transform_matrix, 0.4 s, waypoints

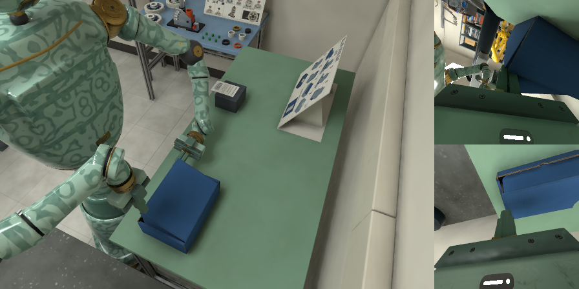R 400 -118 971, 23 2 -97, -7 100 0, 0. L 349 99 874, 7 -100 0, 98 7 -21, 2. Base. Camera 772 -327 1726, -32 54 -78, 87 50 -1
right matrix: -0.970 -0.071 0.231 0.400 -0.069 0.997 0.017 -0.118 -0.232 0.000 -0.973 0.971; gripper: 0.000
left matrix: -0.207 0.976 0.074 0.349 -0.013 0.073 -0.997 0.099 -0.978 -0.207 -0.002 0.874; gripper: 0.002
base: 0.000 0.000 0.000

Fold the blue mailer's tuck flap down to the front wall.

right matrix: -0.986 -0.078 0.146 0.407 -0.077 0.997 0.012 -0.035 -0.147 0.000 -0.989 0.957
left matrix: -0.206 0.976 0.074 0.349 -0.014 0.073 -0.997 0.099 -0.978 -0.207 -0.002 0.873; gripper: 0.000
